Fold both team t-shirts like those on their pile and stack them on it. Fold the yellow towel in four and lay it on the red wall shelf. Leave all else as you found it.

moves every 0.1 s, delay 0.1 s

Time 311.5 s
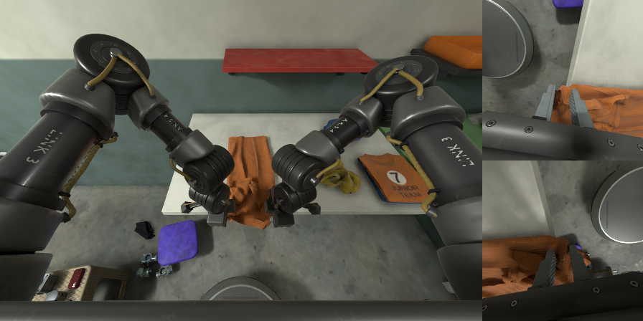C548 R526639314492598518505519402024e574538331 L485639315509598519508481598025e442530329 E500549

R501465504498489499500 L495463503498511501500
R501473506500487498500 L495473505499513501500
R500482508501484497500 L495483508501515502500e488483494
R501490510502482497500 L496491510502517503500e493489496
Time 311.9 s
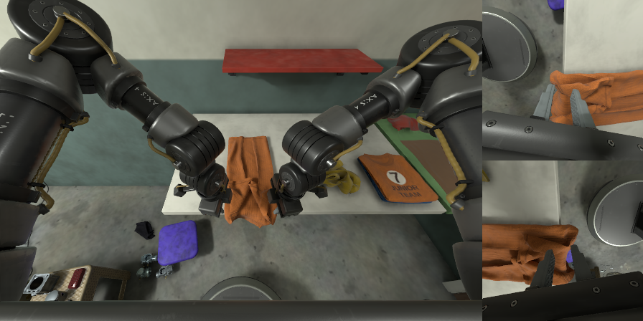C548 R526626316490598515520517403028e580525328 L484625316510598516523482596028e434518327 E500549

R501492513503481497500 L496492512503517503500
R502493516504481497500 L495493514503517503500
R501493519504481497500 L494492517503517503500
R500494522503482497500 L494493520503518503500
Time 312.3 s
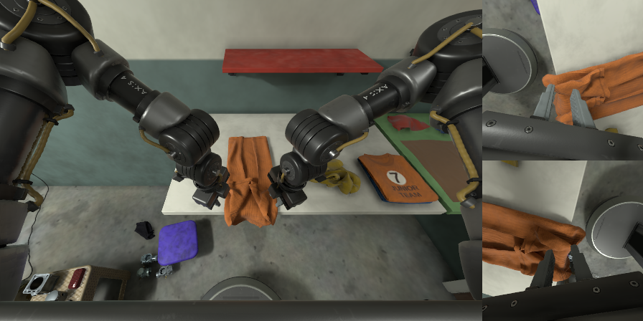C548 R527622320490598516544519412028e582523326 L482622321510598517544481588028e430514325 E500549

R501494524503482497500 L495494524504518503500
R501496526503482497500 L496496526504517503500
R501497525504482497500 L496498526503516503500
R500498520503485497500 L497499521502514503500
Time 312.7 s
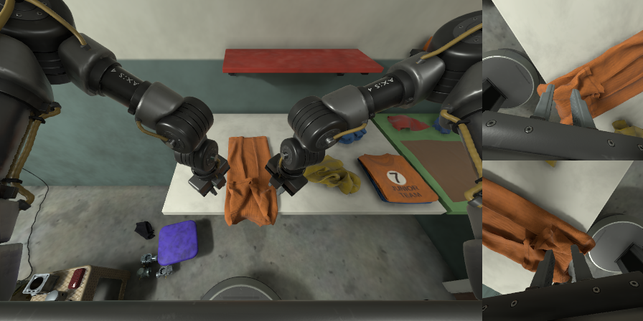C548 R527620330490598518565520427028e587522325 L480620329510598519565479573028e426514324 E500549

R500498515502489498500 L498499515502510502500
R500499508501494499500 L499499507
R500500503 L500499503501502500500
hold
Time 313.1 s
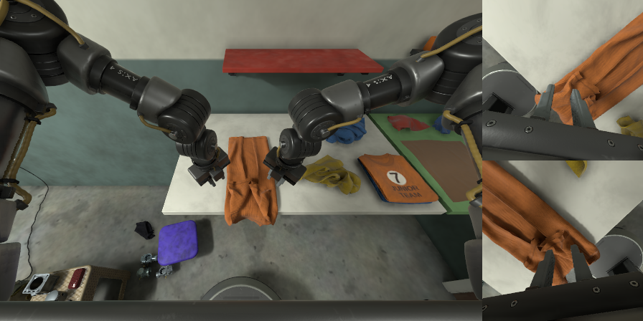C548 R527620336490598519577520439028e588523325 L479619336510598519575480563028e423514324 E500549

hold
hold
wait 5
B503500500
B515500500
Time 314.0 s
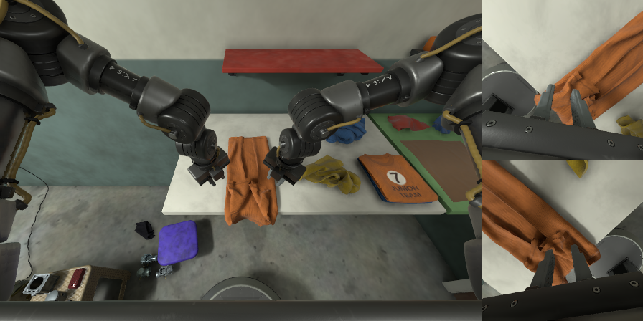C548 R527620336490598519577520439028e588523325 L479619336510598520575479562028e423514324 E500549

B531500500
B543500501
R500503506 B543500501
B534500501
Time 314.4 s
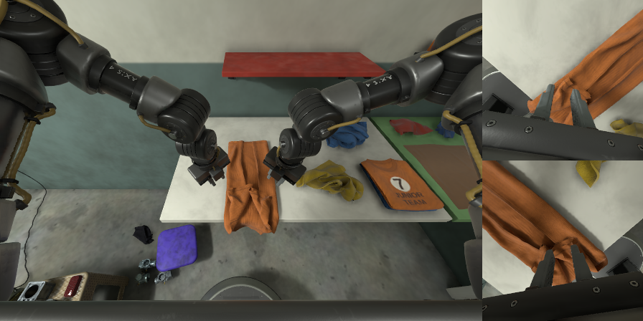C548 R527620336490598520577520439028e588523326 L479619336510597520575479562028e423514325 E500549

B518500500
hold
hold
hold
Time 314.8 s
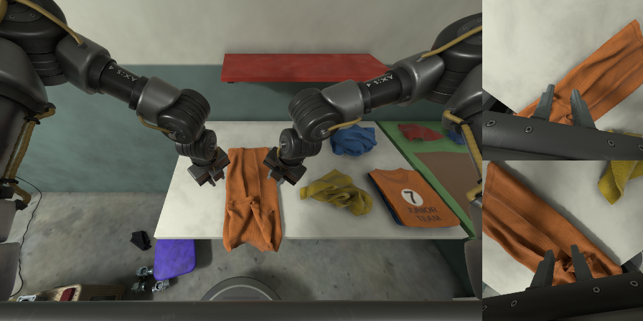C548 R527620334490598518577519439028e588522322 L479620334510598519575480562028e423514321 E500549

hold
hold
hold
hold
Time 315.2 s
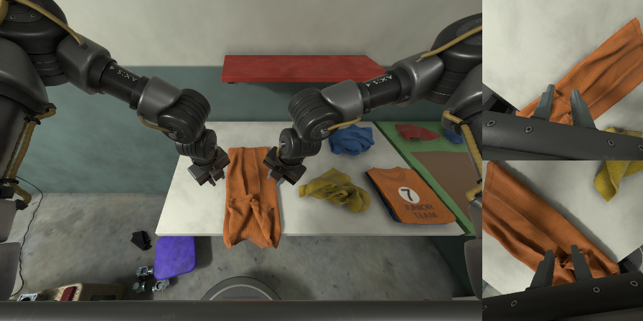C548 R527620336490598519577520439028e588523325 L479619336510598520575480562028e423514324 E500549

hold
hold
hold
R500501507499503502500 L501501507499497498500
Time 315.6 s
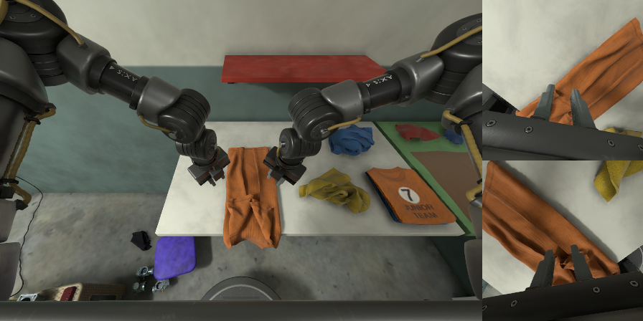C548 R527619336490598519577520439028e588523326 L479619336510597520575479562028e423514325 E500549

R501501511498507503504 L503501512498493497505
R501501517496512505500 L505501518496488495500
R501501520495515507500 L506503522495485493500
R501502524495516508500 L506504525495484492500
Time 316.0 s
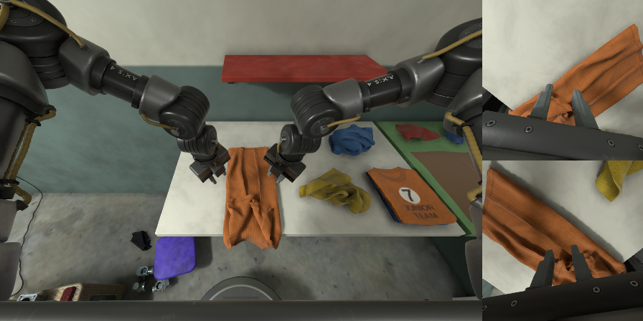C548 R527620340488598518571521432030e590524325 L480619340512598518569479569033e422516325 E500549

R501503525495516508500 L505504524495484492500
R500503524495516508500 L505503523495484492500
R501503522495517508500 L504502522496483492500
R501502522495517508500 L505503523496483492500
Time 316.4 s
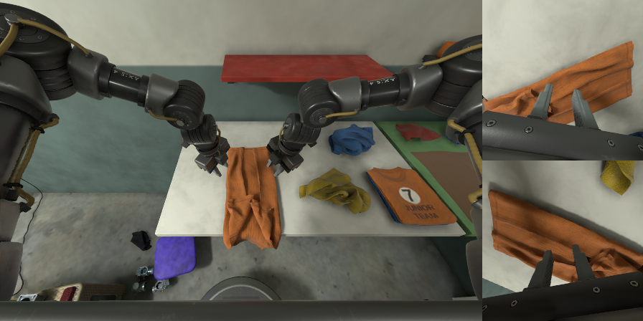C548 R528621349481597514552522417032e595529324 L482621349519597514550478584033e418522326 E500549

R501503523495517508504 L507503524495483492500e497512503
R501503523496516507500 L507504523495484492500
R501504522496516507500 L506503522495484492504
R500504521495516508500 L503503520495484492500
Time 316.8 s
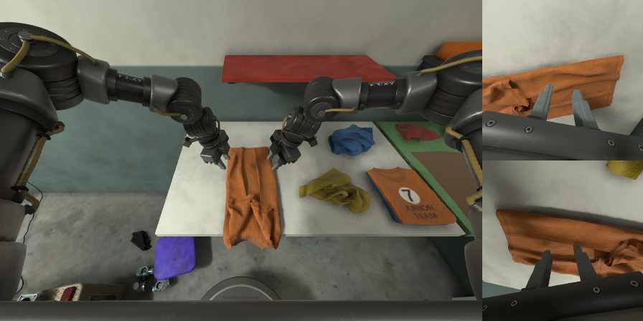C548 R528622358474596512529520407036e598534324 L485622358526596513528480594033e416527327 E500549

R499504520495516508500e504512500 L502502521496484492500
R499503520495516508500e503510500 L503503520496484492500
R499502520496517508500e502509500 L504503519495484492500
R500502520495517508500 L504503518495483492500
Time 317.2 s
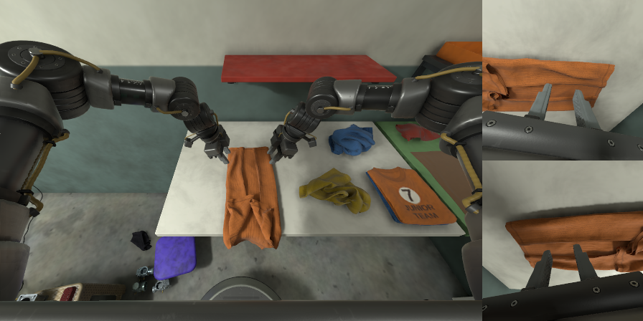C548 R528624366467594512507515401036e600539324 L486623366533593514505484599037e414533328 E500549

R500503520495516507500 L504503519495484492500
R499505525496514507500 L503505523496486493503
R498507531496513507500 L503506529496487493500
R498508537497511507500 L502510535497489494500
